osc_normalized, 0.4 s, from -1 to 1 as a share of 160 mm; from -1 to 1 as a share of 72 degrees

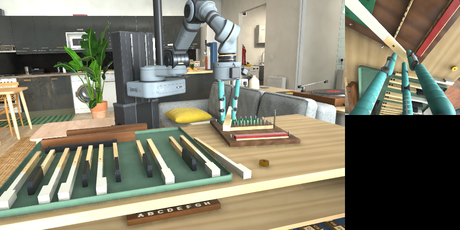R 609 -111 89, 0 0 -100, 87 50 0, 34. Base. Camera 1138 -908 303, -70 68 -21, 70 71 -4

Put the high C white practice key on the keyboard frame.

[-0.041, -0.152, 0.049, -0.001, -0.002, -0.230, 0.52, 0.000, 0.000, -0.001]
